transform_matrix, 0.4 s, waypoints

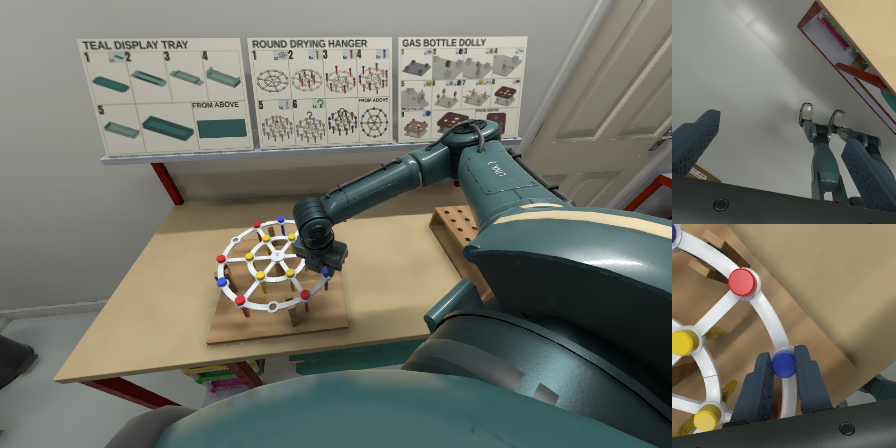R 388 -243 946, 10 -18 -98, -87 -49 0, 20. L 405 398 1162, 0 0 -100, 0 -100 0, 110. Base. Head -37 42. Camera 95 -50 1413, 59 -45 -66, -61 -79 0
right matrix: 0.479 -0.872 0.099 0.388 -0.852 -0.490 -0.185 -0.243 0.210 0.004 -0.978 0.946; gripper: 0.020
left matrix: 1.000 0.001 0.002 0.405 0.001 -1.000 0.000 0.398 0.002 0.000 -1.000 1.162; gripper: 0.110
base: 0.000 0.000 0.000
head: -0.653 0.728

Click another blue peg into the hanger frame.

right matrix: 0.479 -0.872 0.099 0.388 -0.853 -0.490 -0.182 -0.244 0.207 0.002 -0.978 0.934; gripper: 0.000
left matrix: 1.000 0.001 0.000 0.406 0.001 -1.000 0.000 0.398 0.000 0.000 -1.000 1.162
head: -0.652 0.728
